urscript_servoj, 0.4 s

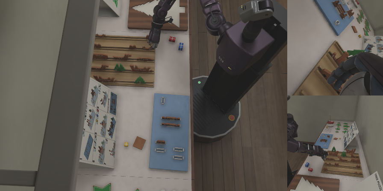R joints 63 116 -100 124 121 -23 -80, 265 -390 86, 19 -14 -97, 64 77 1, 19, tips 12 23 105, 20 55 106, 5 55 105, -9 34 55, -18 34 49. Torso joints 659. Base. Camera 843 269 1485, -23 -29 -93, -80 60 0
servoj([1.1044, 2.0331, -1.7530, 2.1582, 2.1155, -0.4033, -1.3913])
rq_move(195)
set_thumb([0.012, 0.023, 0.105])
set_index([0.020, 0.055, 0.106])
set_middle([0.005, 0.055, 0.105])
set_ring([-0.009, 0.034, 0.055])
set_little([-0.018, 0.034, 0.049])
set_torso([0.659])
set_base([0.000, 0.000, 0.0000])

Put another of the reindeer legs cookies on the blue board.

servoj([1.3709, 2.1183, -1.9494, 1.8998, 2.3161, -0.6510, -1.7891])
set_thumb([0.012, 0.024, 0.105])
set_base([0.000, 0.000, 0.0002])
